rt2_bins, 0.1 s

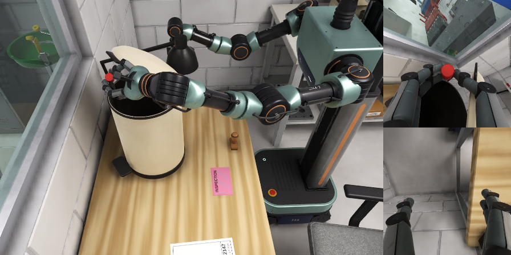R 657 -237 102, 0 0 -100, 0 100 0, 126, tips 0 -75 146, 12 74 147, -12 74 147. L 823 302 478, 76 -58 -28, -31 -71 63, 17, tips 0 19 145, 12 -15 147, -12 -16 147. Camera 605 971 985, 0 -68 -73, -100 3 -2

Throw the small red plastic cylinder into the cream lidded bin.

0 128 128 128 128 128 128 0 128 128 128 128 128 128 128 128 128 120 124 138 139 123 123 250 128 128 128 128 128 128 128 128 128
